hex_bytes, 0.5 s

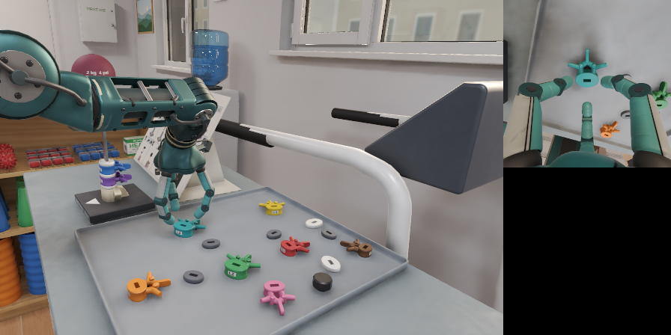R -133 311 645, 0 100 0, 54 0 -84, 51, tips 0 -34 152, 29 17 153, -29 17 153. Base. Camera 1231, 1 31 95, 100 -4 0

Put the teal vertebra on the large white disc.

8087FC891800800800A71800800800800800800800800800800800800
